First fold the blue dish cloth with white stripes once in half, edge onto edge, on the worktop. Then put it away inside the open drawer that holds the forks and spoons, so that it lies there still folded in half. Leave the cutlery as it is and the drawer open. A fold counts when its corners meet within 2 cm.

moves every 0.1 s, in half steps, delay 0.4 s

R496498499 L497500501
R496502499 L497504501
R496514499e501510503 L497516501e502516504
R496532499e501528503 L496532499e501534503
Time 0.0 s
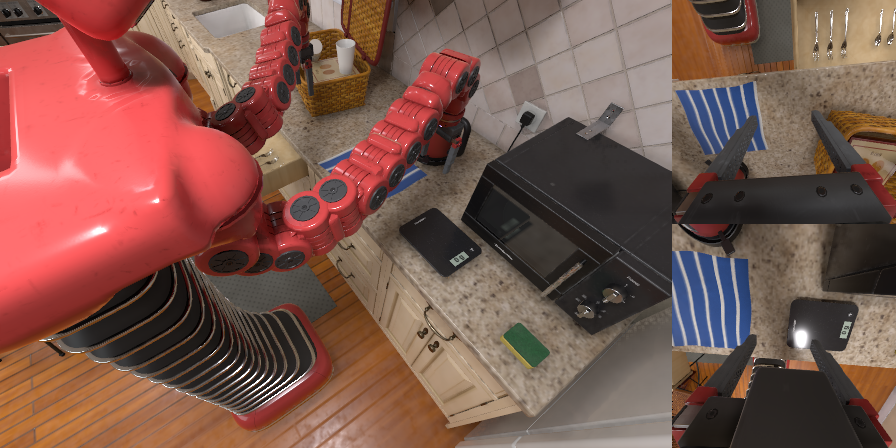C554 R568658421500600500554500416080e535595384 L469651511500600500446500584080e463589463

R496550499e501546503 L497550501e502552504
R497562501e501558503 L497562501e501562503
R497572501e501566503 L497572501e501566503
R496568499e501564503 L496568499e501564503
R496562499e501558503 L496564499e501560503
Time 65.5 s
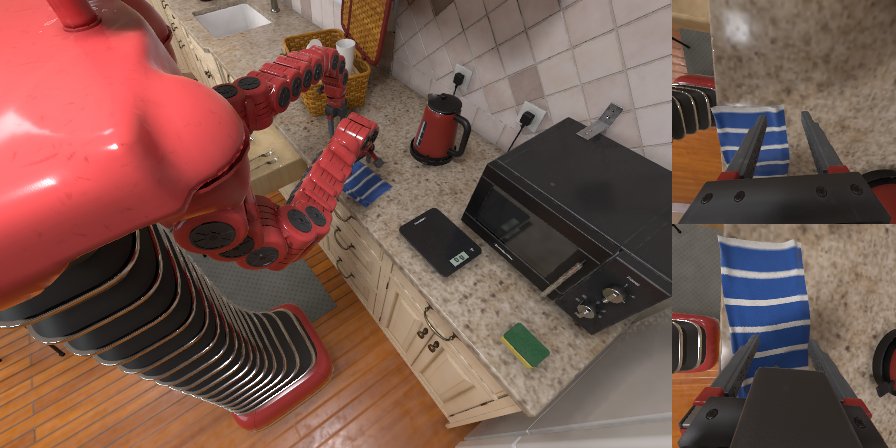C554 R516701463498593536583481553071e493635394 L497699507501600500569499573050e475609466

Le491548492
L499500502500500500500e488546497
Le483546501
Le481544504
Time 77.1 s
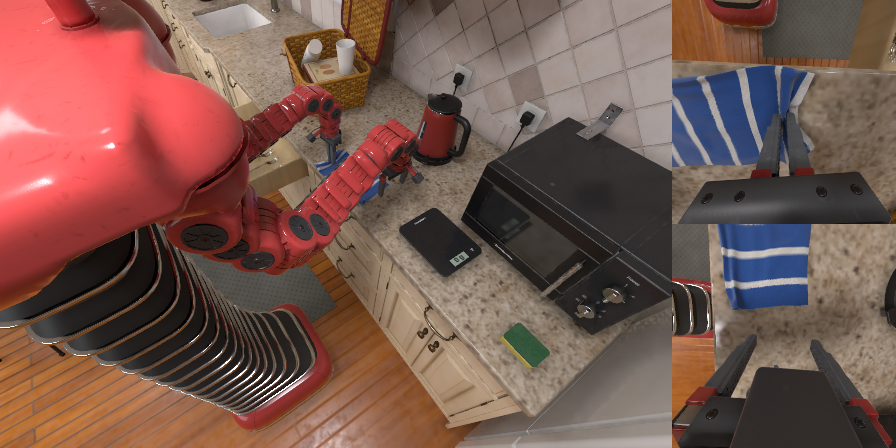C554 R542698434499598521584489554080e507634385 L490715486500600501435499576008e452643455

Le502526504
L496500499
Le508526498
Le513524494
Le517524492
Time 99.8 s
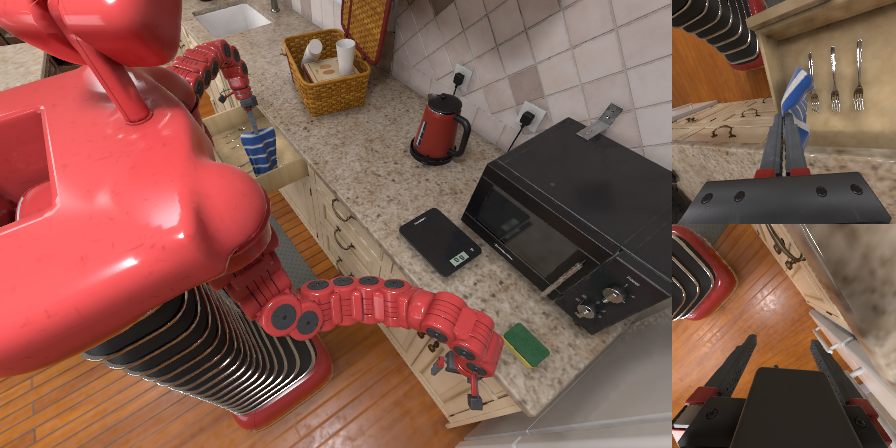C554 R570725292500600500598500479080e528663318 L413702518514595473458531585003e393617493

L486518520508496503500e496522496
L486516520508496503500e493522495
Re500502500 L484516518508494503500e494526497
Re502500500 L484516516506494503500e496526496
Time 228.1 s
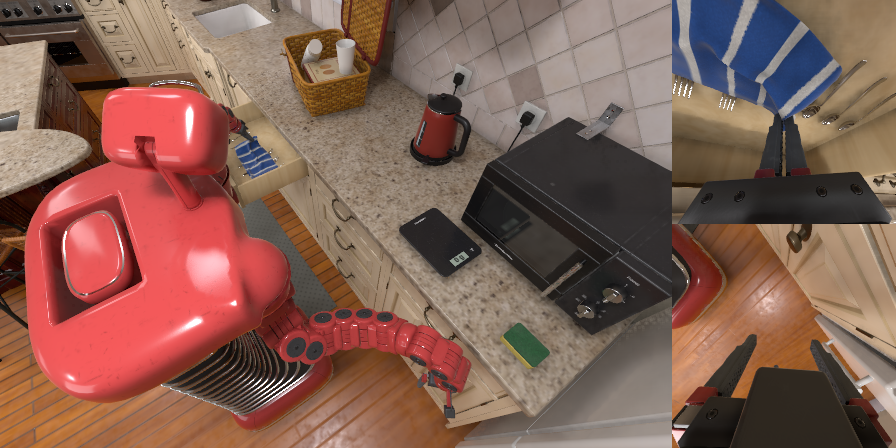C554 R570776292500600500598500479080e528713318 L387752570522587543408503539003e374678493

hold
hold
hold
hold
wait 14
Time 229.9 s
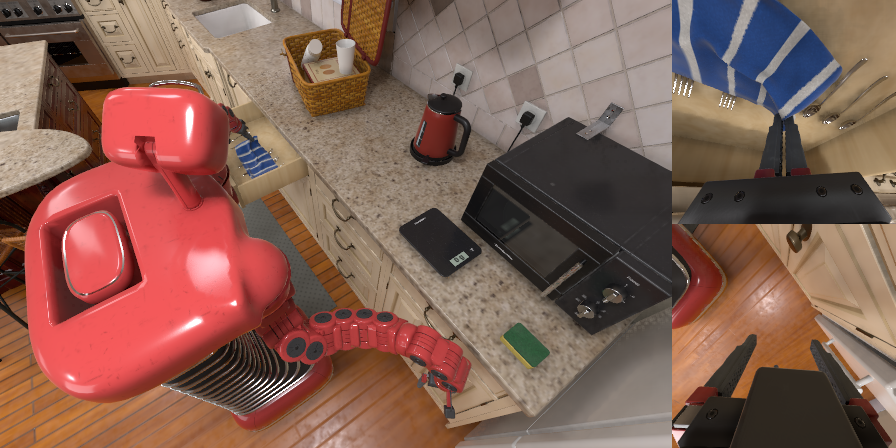C554 R570777292500600500598500479080e528713318 L387752570522587543408503539003e375678493

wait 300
L498502500500500504500
Re502500500 L498504500503500510500e511500493
L498508498508500517500e516502484
L498512498508500521500e520506482
L500514496508500521500e522510481
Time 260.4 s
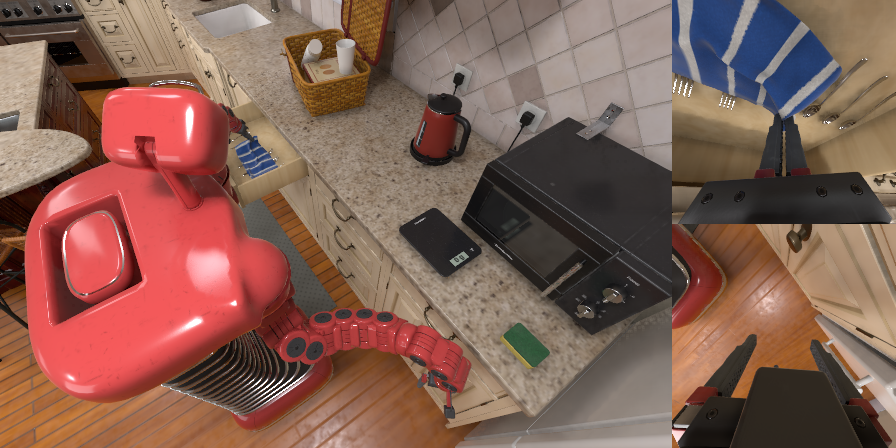C554 R570777292500600500598500479080e528713318 L387752570522587543408503539003e375678493

L500514498508500519500e525506487
L500514498508500515500e521504490
L500516498506500513500e519504492
L500512496505500511500e517504492
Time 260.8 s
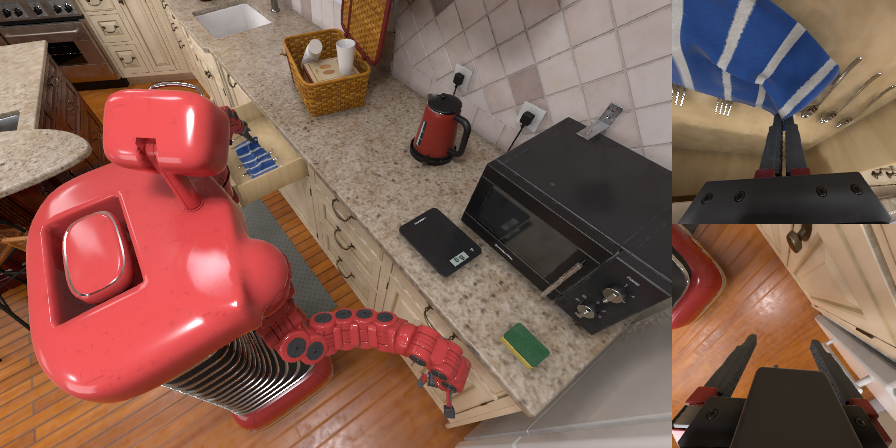C554 R570777292500600500598500479080e528714318 L387753570513587547408493539003e377678491

L502512496505500509500e515504490
L503512494503500508500e513504490
L501508494503500506500e509504493
L503508494503500506500e511504493
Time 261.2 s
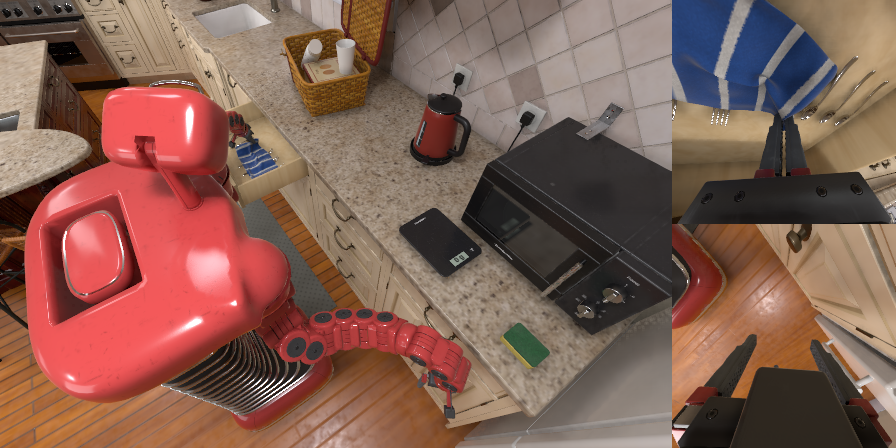C554 R570776292500600500598500479080e528713318 L388755570505586550409483538003e380679489

L503508494e509502493
L503508494
L503508492500500502500
L505508489500500500500
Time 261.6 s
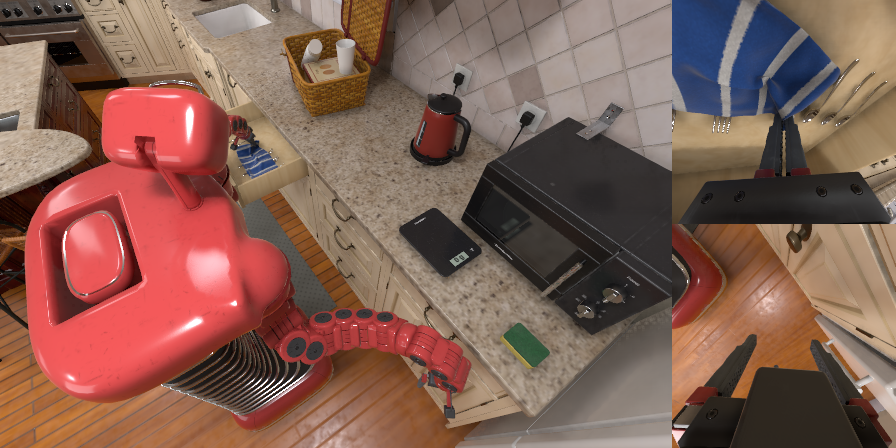C554 R570776292500600500598500479080e528713318 L388757569501586552410478538003e382680487

L505508489498500496500
L505508487497500492500
L504510485495500489500
L504510485494500487500
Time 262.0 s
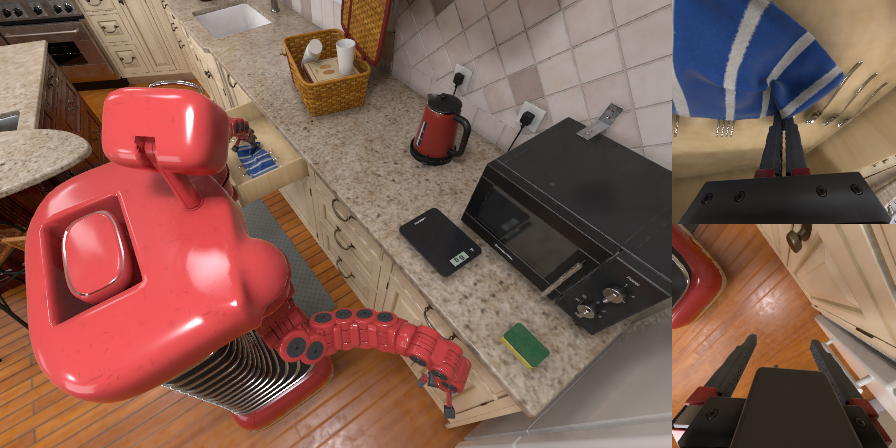C554 R570777292500600500598500479080e528713318 L389759568500585553411476538003e384680486

L507508489494500485500
L507506491494500485500
L507506491494500485500
L503506492494500485500
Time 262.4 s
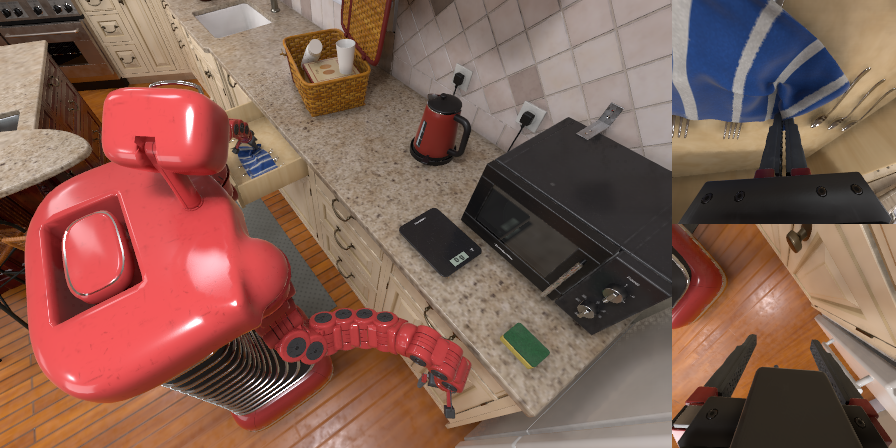C554 R570777292500600500598500479080e528713318 L390760565503586551410481538003e383681485

L501504494494500485500
L504504496494500485500
L503504494492502485500
L502502496495500489500
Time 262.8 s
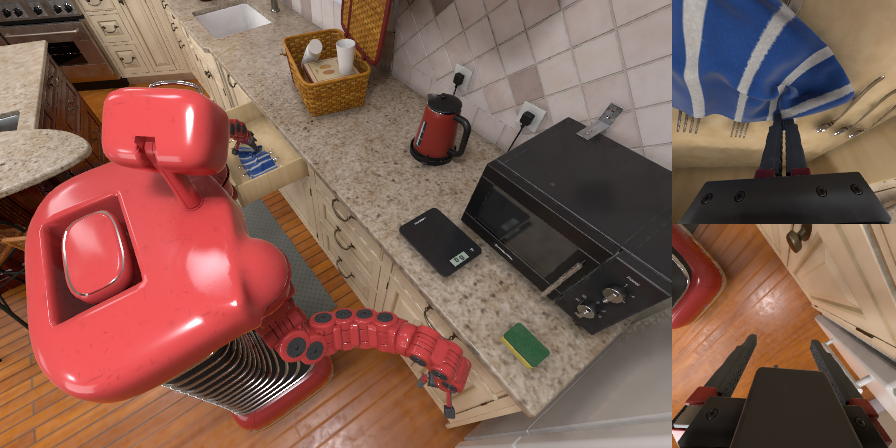C554 R570777292500600500598500479080e528713318 L392761564509587548408489538003e379685484

L500502498497500492500
hold
hold
L498500500
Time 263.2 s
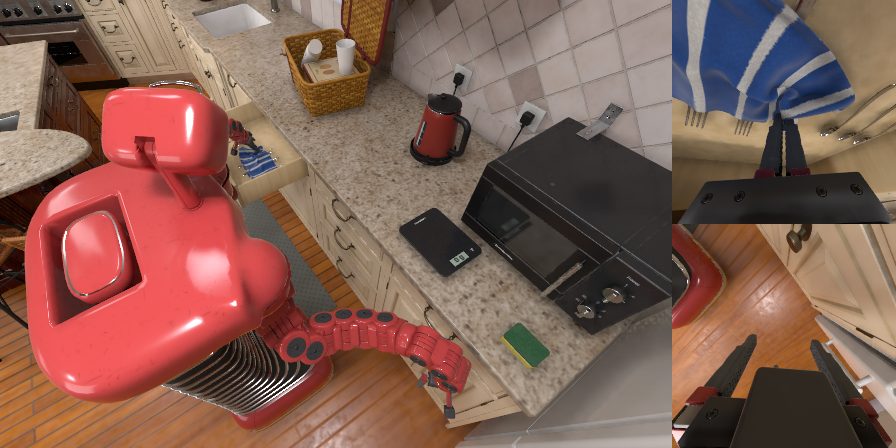C554 R570777292500600500598500479080e528713318 L392762563518588545408499539003e376689484

L498502500
L496506500
L496510500
L496510500
L498510500
L498512500
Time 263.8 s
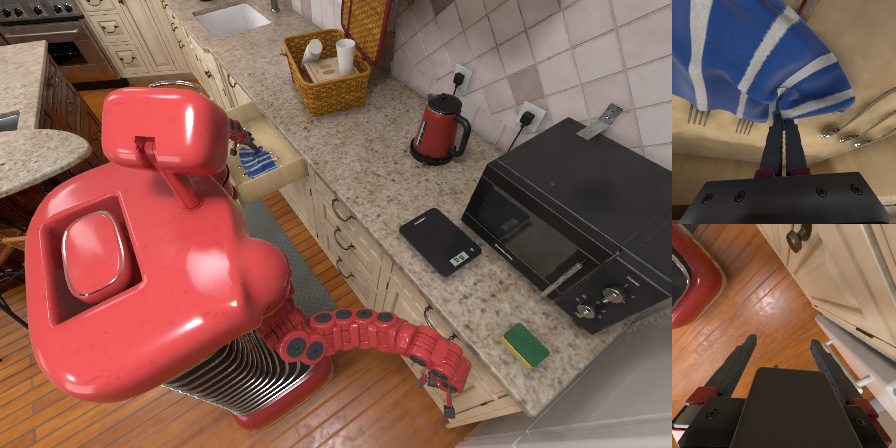C554 R570777292500600500598500479080e528713318 L393762562520587544408501539003e375690484

L498500500
hold
hold
hold
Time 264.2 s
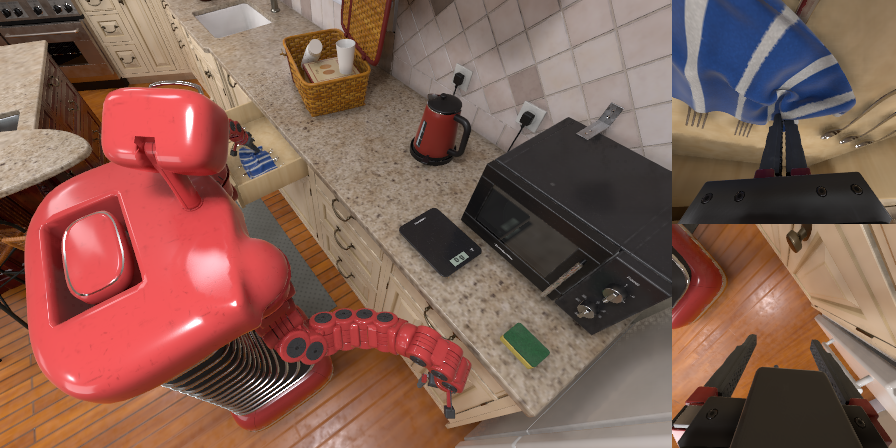C554 R570777292500600500598500479080e528713318 L393763563520587545408501539003e375691484

hold
hold
hold
L498502500
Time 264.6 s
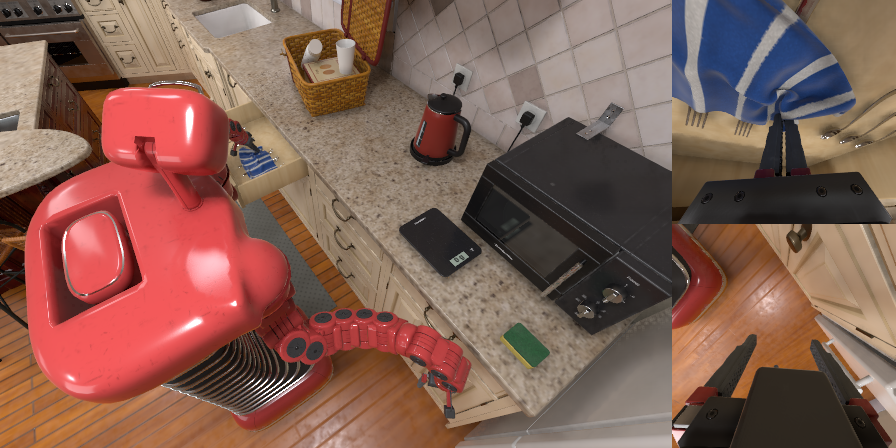C554 R570777292500600500598500479080e528713318 L393763563520587544408501539003e375691484

L498504500
hold
L498502502500502498515
L496502502500502498504
L494502505500500500507
L495502507500500500500
L495502509500500500505
L495502509
L495500509500500500505
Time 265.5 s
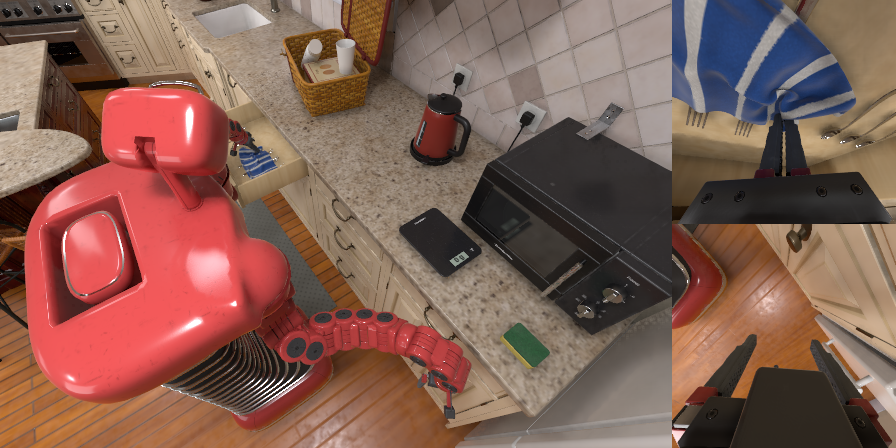C554 R570777292500600500598500479080e528713318 L393763563520587544408502539003e375691484

L493500509
L493500509500500500505
L495502509
L493502509500500500505
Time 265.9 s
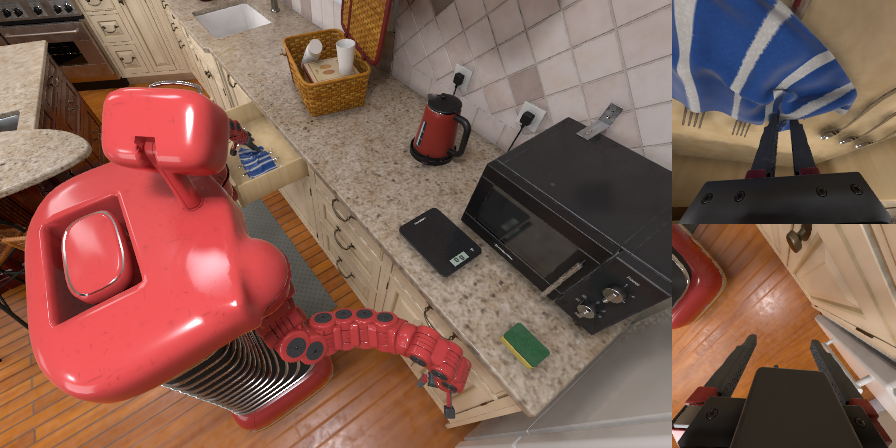C554 R570777292500600500598500479080e528713318 L392763564521587544408502540015e375692485

L493502509
L493502509500500500505
L495502509
L493502509500498500505
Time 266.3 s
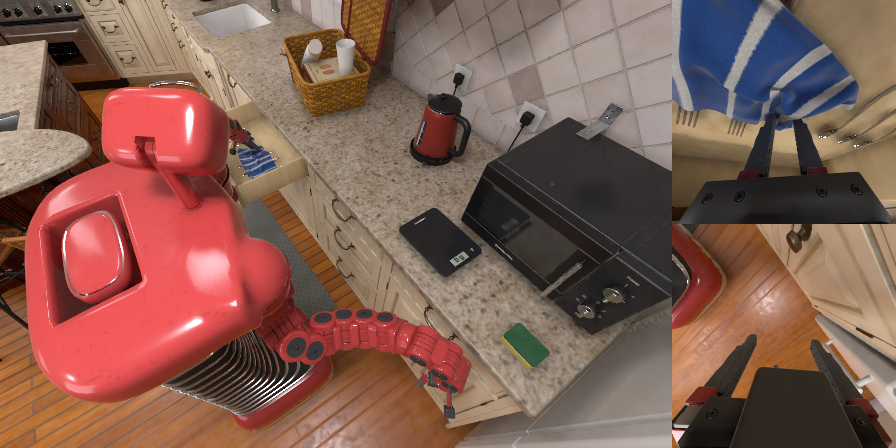C554 R570777292500600500598500479080e528713318 L391763565521587544408502540025e375692487

L495502509
L493502509500500500505
L493502509
L493502509
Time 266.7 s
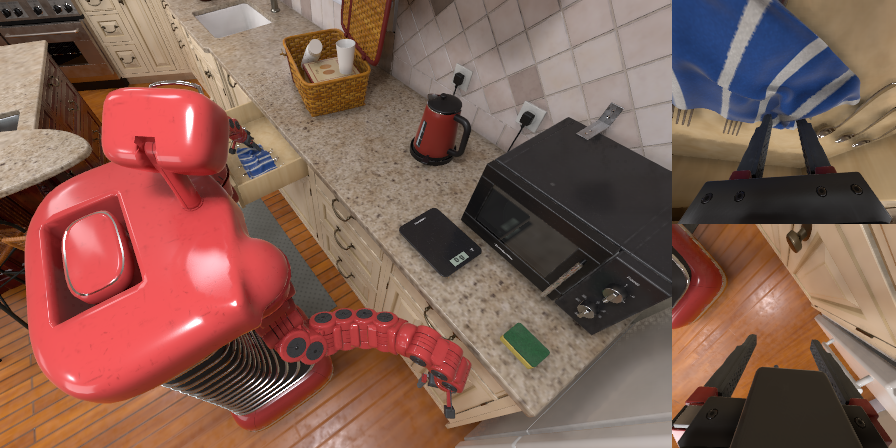C554 R570777292500600500598500479080e528713318 L390763567521587544408502540035e376693488

L495504509
L493504509
L493502509
L493502509
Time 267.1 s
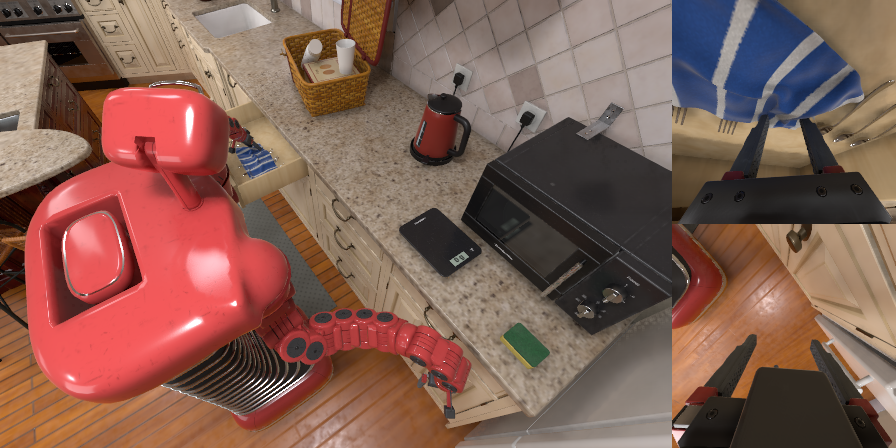C554 R570777292500600500598500479080e528713318 L390763568520587544408501539045e376693489

L493502509
L495504509
L495504507
L495502507
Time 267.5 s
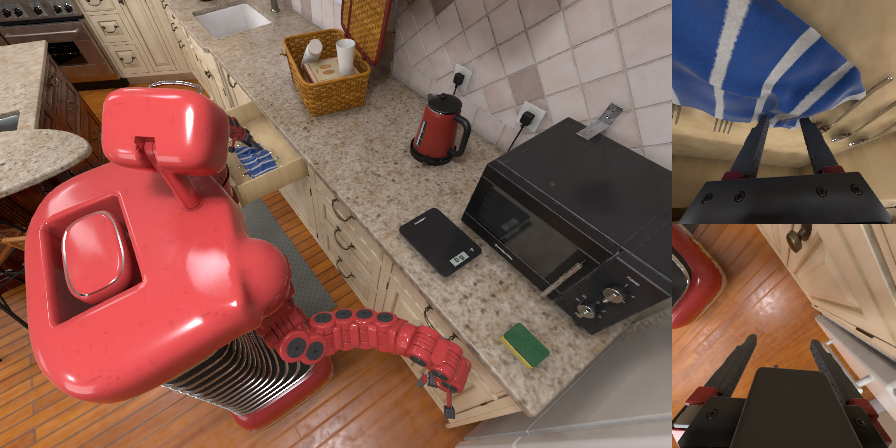C554 R570777292500600500598500479080e528713318 L389763570520587544408501540044e377694491

L495502507
hold
L496504504
hold
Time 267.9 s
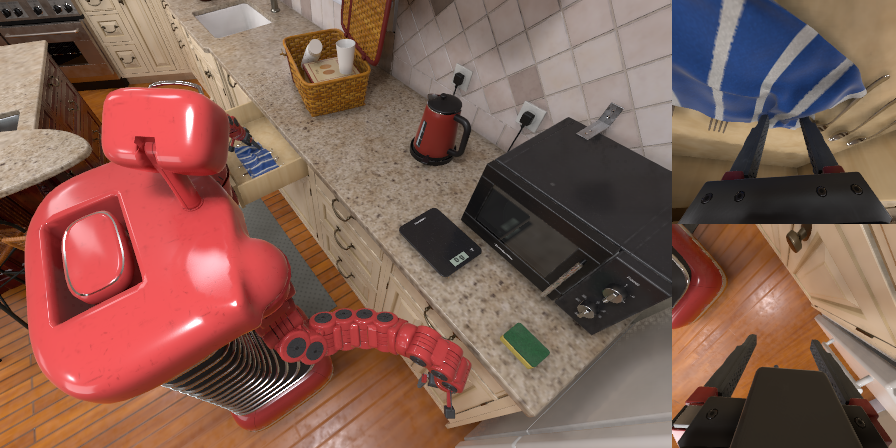C554 R570777292500600500598500479080e528713318 L388763571520587544408501540045e377693492

hold
hold
hold
hold
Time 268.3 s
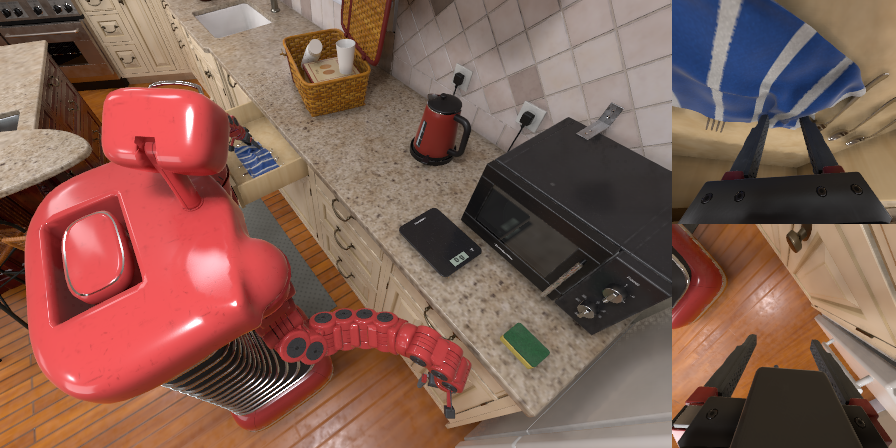C554 R570777292500600500598500479080e528713318 L388763572520587544408501539044e377693493

hold
hold
L498502500
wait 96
L498496498
L498492498
L498484498
L498478496
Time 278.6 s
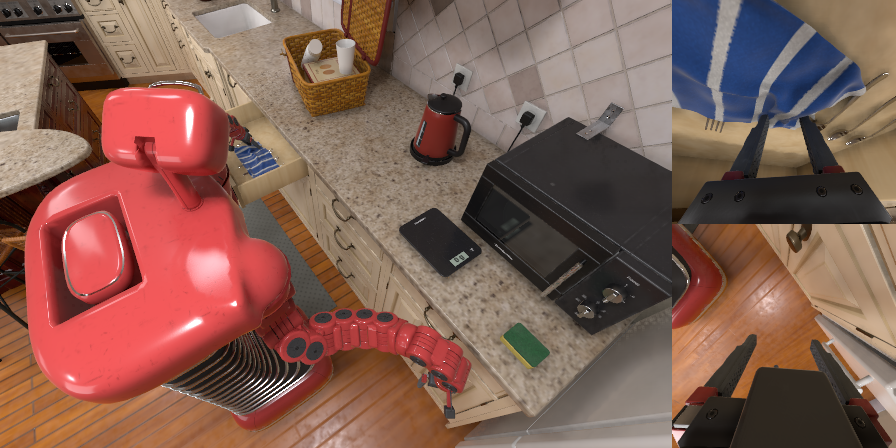C554 R570777292500600500598500479080e528713318 L388763572520587544408501539045e377693493

L498474496
L497472494
L500472496
L498474496
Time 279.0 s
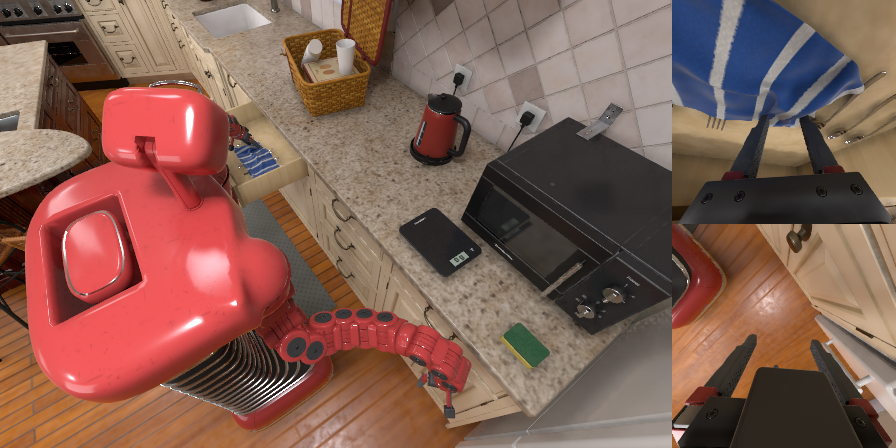C554 R570776292500600500598500479080e528713318 L388762571520587544408501539045e377693493

L498478498
L498482500
L498488502
hold
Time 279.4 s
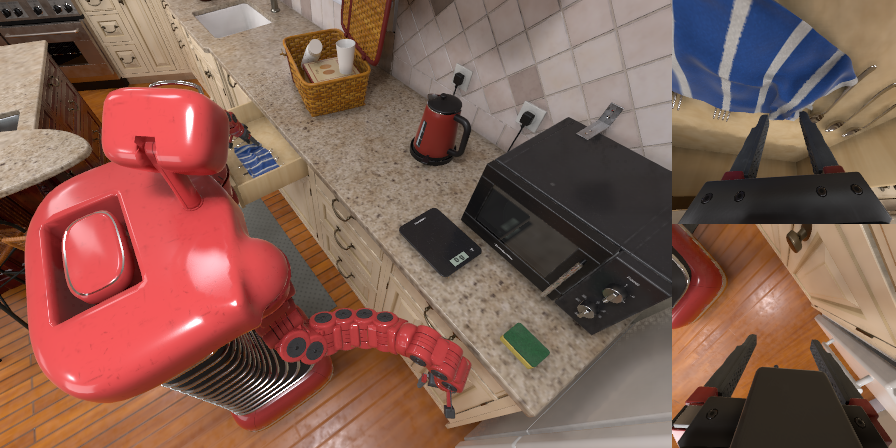C554 R570776292500600500598500479080e528713318 L388757571520587544408501539045e376691491

hold
hold
hold
hold
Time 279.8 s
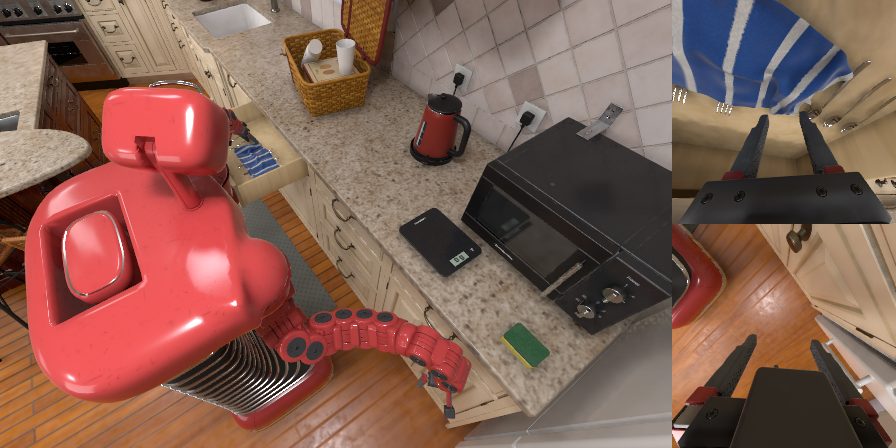C554 R570777292500600500598500479080e528713318 L387754571520587544408501539045e376690491

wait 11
L498498500500504504500
L496496500503510508500
L496496500503516512500
L496496498504518514500
L496496498504520516500
L496496500504522516500
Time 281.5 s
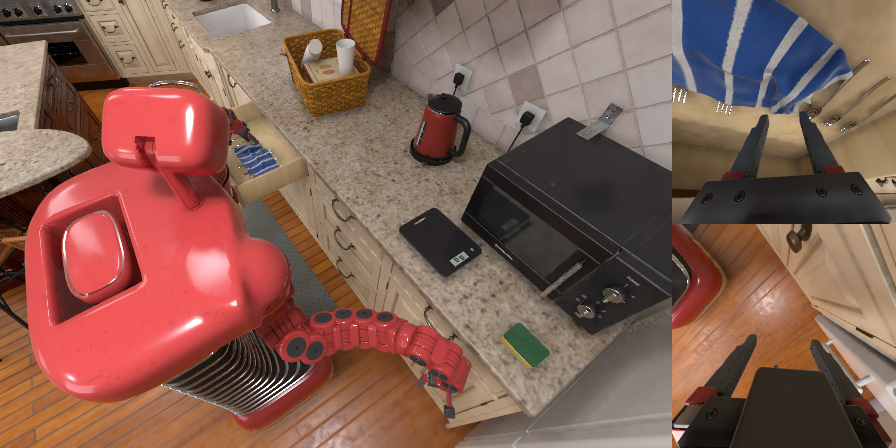C554 R570776292500600500598500479080e528713318 L387754571520588544409500540045e376689491

L496496500504524518500
L496498502502526518500
L496498502502526520500
L496498502502528522500
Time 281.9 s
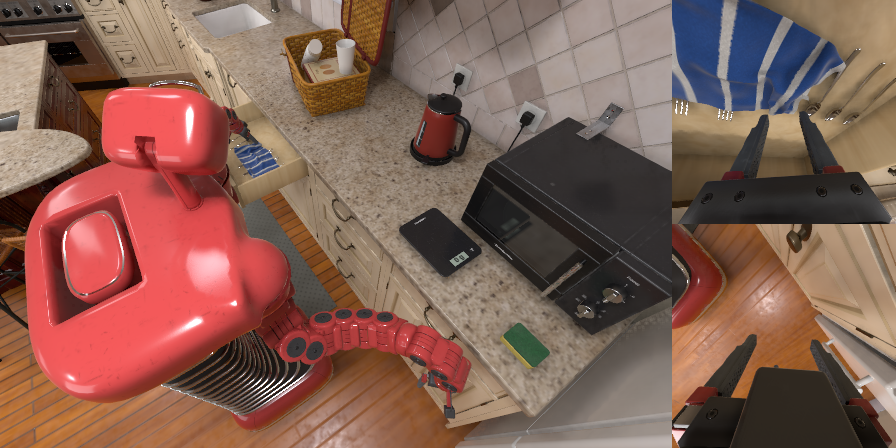C554 R570777292500600500598500479080e528713318 L387753571517588544414492550045e377689491

L496498500502530522500
L496498498502530522500
L496498498503532524500
L496496498503534524500
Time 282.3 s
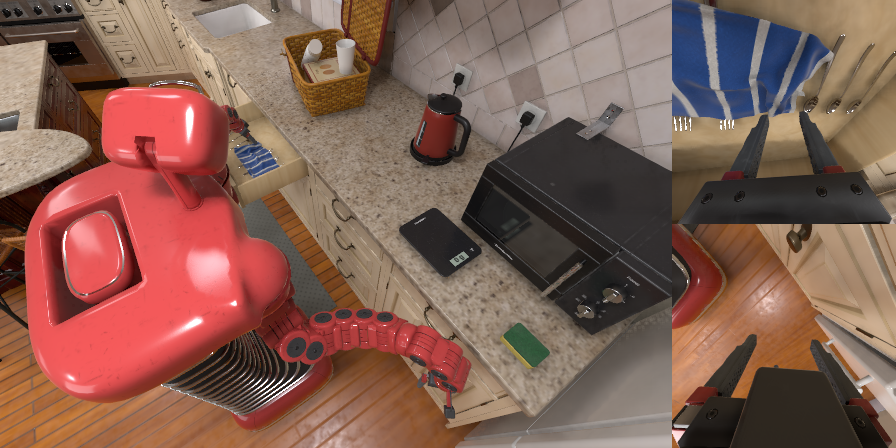C554 R570777292500600500598500479080e528713318 L387753571514589543424482562045e378686492

L494496501501536526500
L494496501501536526500
L494496503501536526500
L496494500501536526500
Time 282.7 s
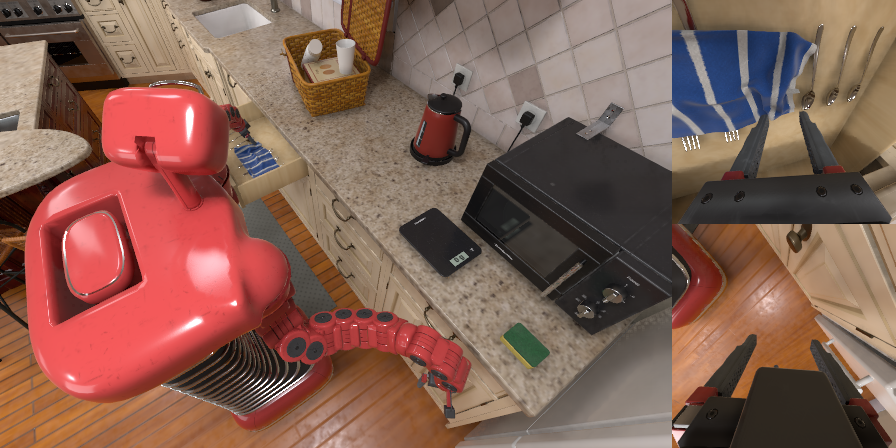C554 R570777292500600500598500479080e528713318 L386752571511590543437472573045e379684492

L496496500499536526500
L496498498499538528500
L494500501497538528500
L492500501497538527500
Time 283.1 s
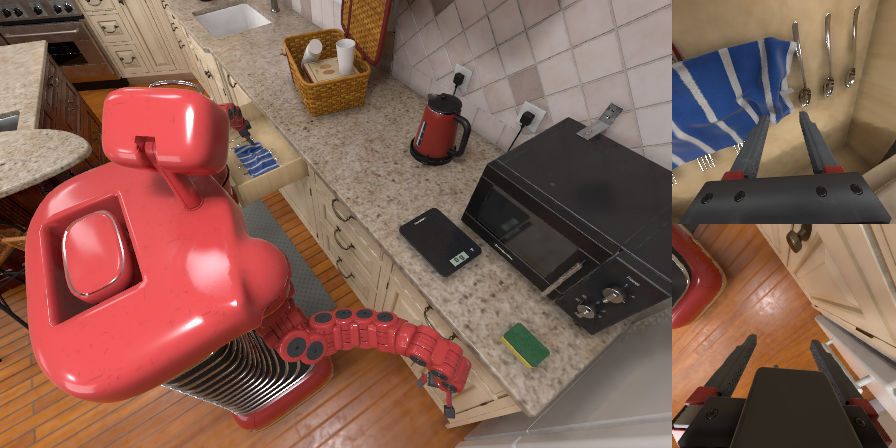C554 R570777292500600500598500479080e528713318 L386752571505591542462463585045e381682493

L494496503497538527500
L494496501497538527500
L494496501497538527500
L496498502495538527500
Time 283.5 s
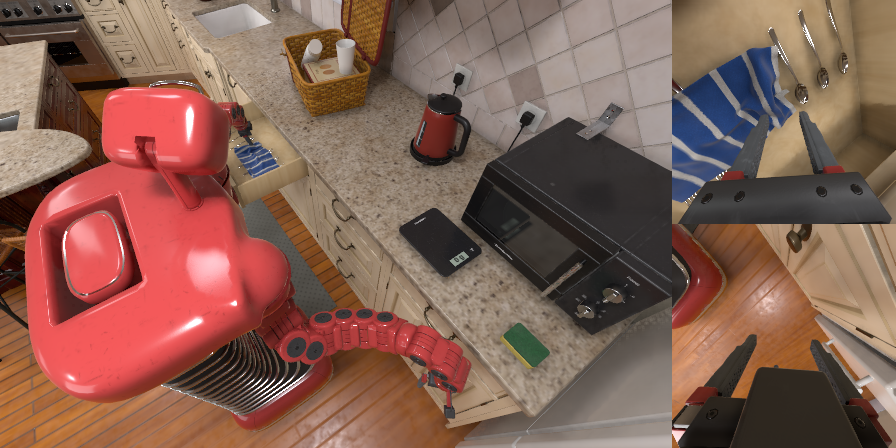C554 R570777292500600500598500479080e528713318 L385751571500591541485459590045e384679494

L496500502495538527500
L496500502495538525500
L494500501495536525500
L494502501493534523500
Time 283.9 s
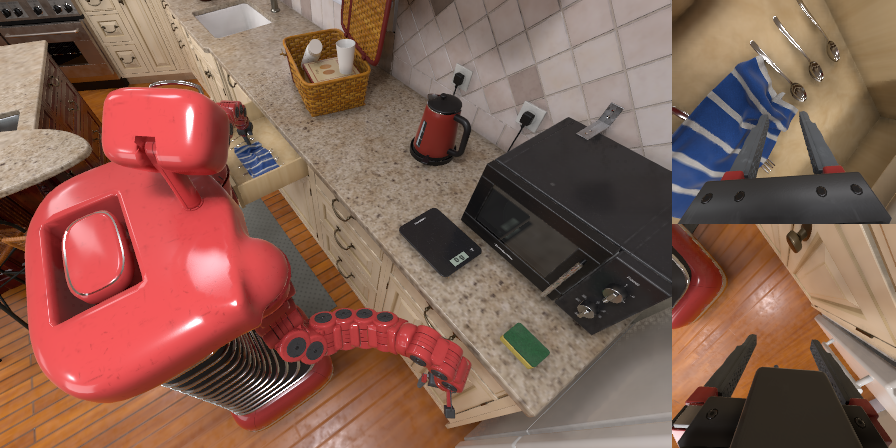C554 R570777292500600500598500479080e528713318 L385751571495592540515461591045e387678495

L494502499493534523500
L494504499493532523500
L494502501494532521500
L496502500492530521500
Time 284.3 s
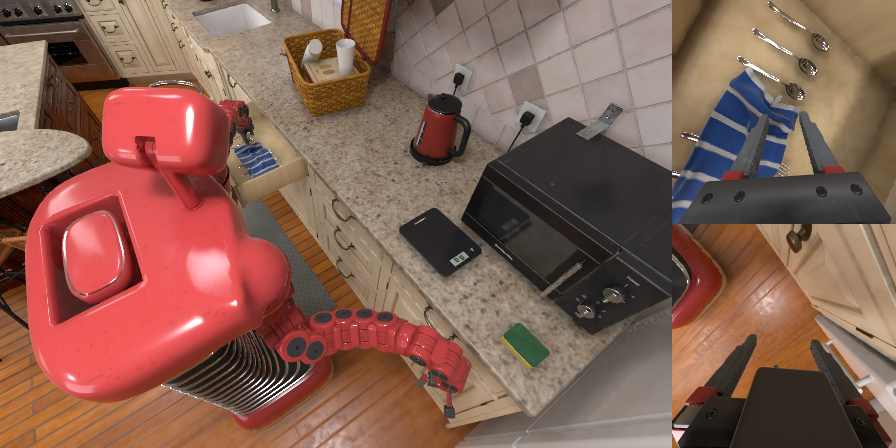C554 R570777292500600500598500479080e528713318 L384751572490592539537467587045e389677497

L498502498492530519500
L498502498492528519500
L496502498494526517500
L496502500494524515500
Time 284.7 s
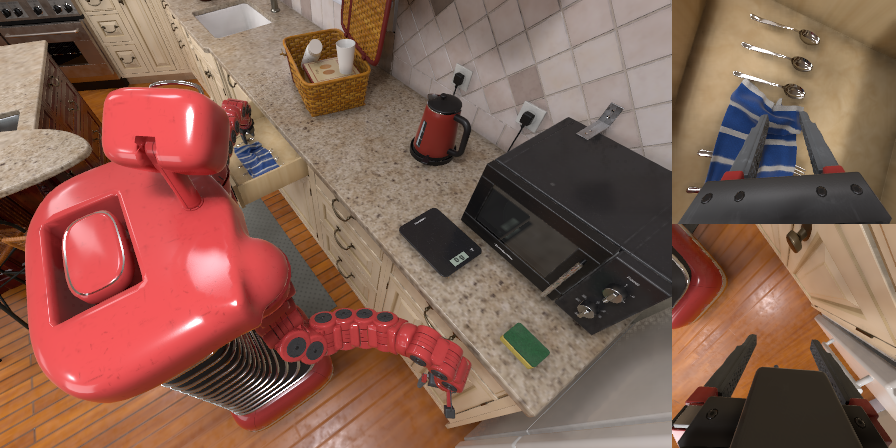C554 R570777292500600500598500479080e528713318 L384751572485591538560478577045e392677498

L494502501494522515500
L496502500493522513500
L496502500493520513500
L498500500495516511500
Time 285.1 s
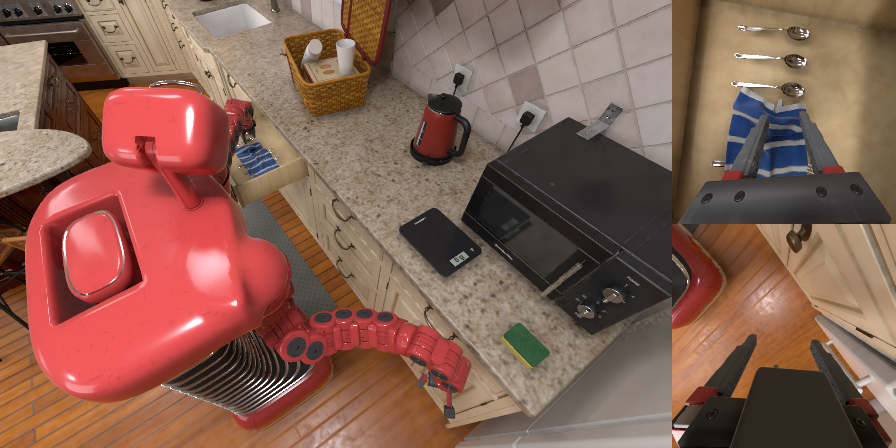C554 R570777292500600500598500479080e528713318 L384752572481591537573488567045e395677498

L498500500497512508500
hold
hold
hold
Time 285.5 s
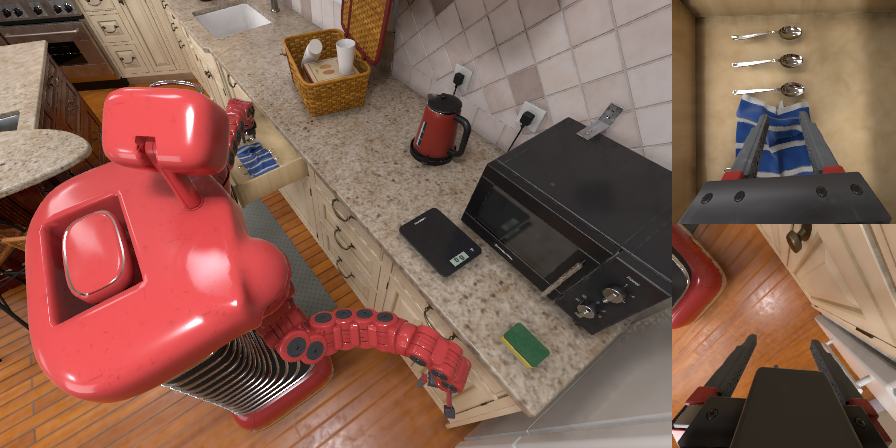C554 R570777292500600500598500479080e528713318 L383752572479591536582497557045e396678499

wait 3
L498500498
hold
hold
L498500500
hold
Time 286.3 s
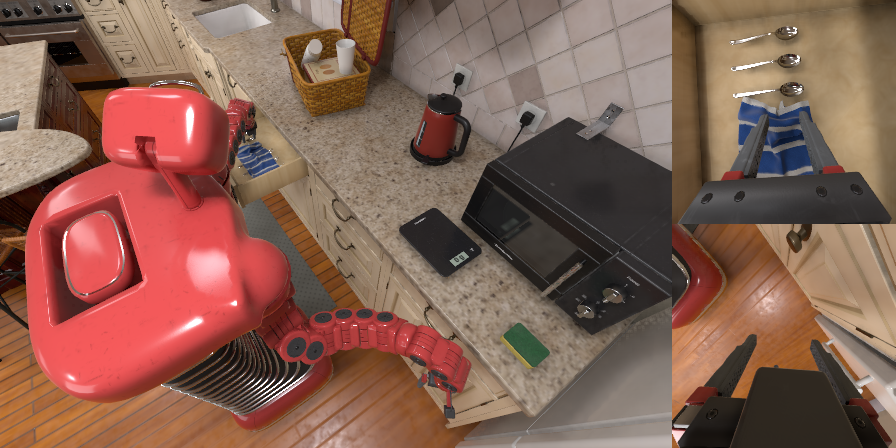C554 R570777292500600500598500479080e528713318 L383752572477591536584500554045e397678499

hold
L500500504502500498494
L501500508504500498488
L503502512506498495500
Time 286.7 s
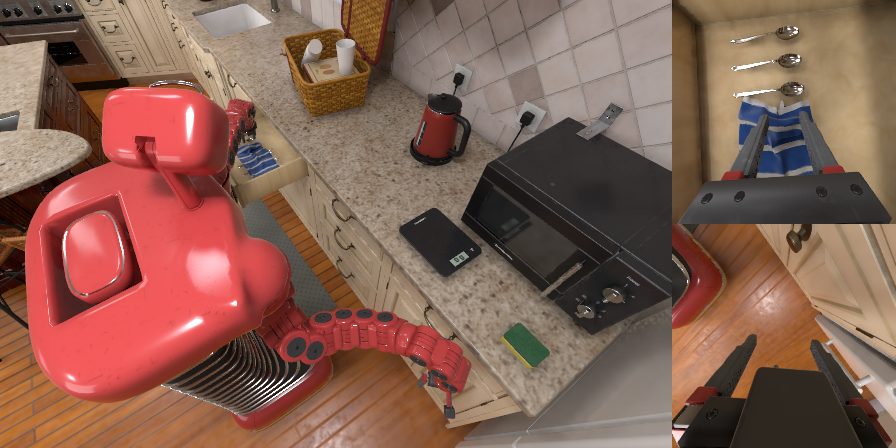C554 R570777292500600500598500479080e528713318 L383752572477591536584500554045e397677499

L506502513508498495485
L508502513507498493500
L508502513509500493494
L510506515509500493500
L510508517509500493493
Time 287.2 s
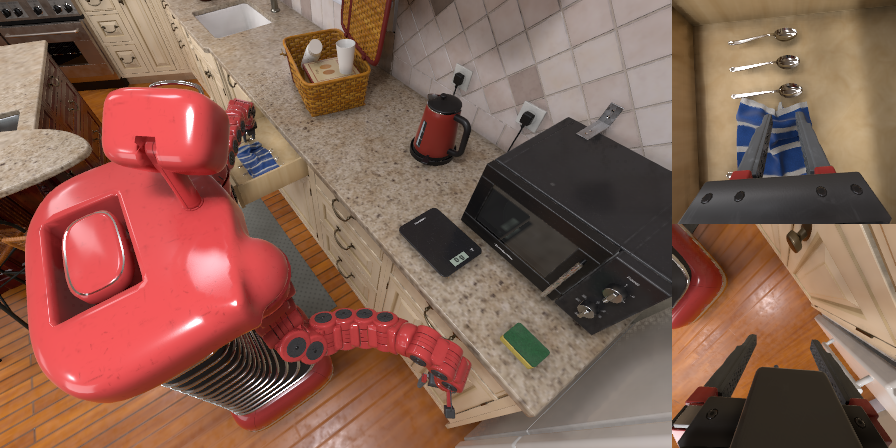C554 R570777292500600500598500479080e528713318 L384752573478590537584498554033e397678499

L510508521511500493500
L510510521511500493496
L510512519511500493500
L510516515511500491493
